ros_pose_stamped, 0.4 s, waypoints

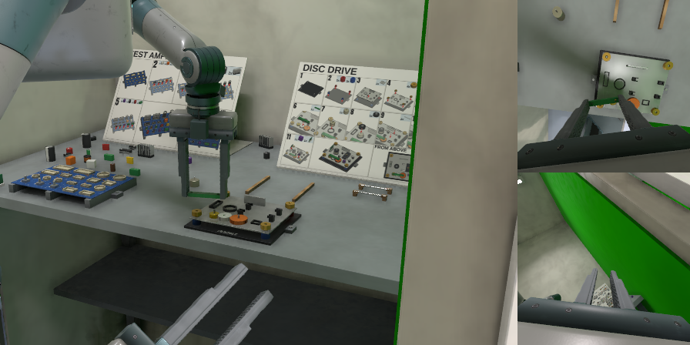R 221 -215 169, 81 36 46, 58 -43 -69, 30. L 320 367 73, 0 1 -100, 88 -47 0, 69. Base. Camera 23 -802 512, 32 89 -31, 94 -33 1
right_pose: {position: {x: 0.2207, y: -0.2145, z: 0.1695}, orientation: {x: -0.505, y: 0.120, z: -0.678, w: 0.520}}
right_gripper: {position: 0.0302}
left_pose: {position: {x: 0.3203, y: 0.3666, z: 0.0726}, orientation: {x: -0.858, y: -0.514, z: -0.001, w: 0.003}}
left_gripper: {position: 0.0690}
base: {forward: 0.0000, left: 0.0000, turn_left: 0.000}

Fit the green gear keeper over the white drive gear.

right_pose: {position: {x: 0.2208, y: -0.2149, z: 0.1693}, orientation: {x: -0.505, y: 0.120, z: -0.678, w: 0.521}}
left_pose: {position: {x: 0.3443, y: 0.3110, z: 0.0628}, orientation: {x: -0.923, y: -0.385, z: -0.002, w: 0.001}}
left_gripper: {position: 0.0590}
base: {forward: -0.0001, left: 0.0001, turn_left: 0.000}
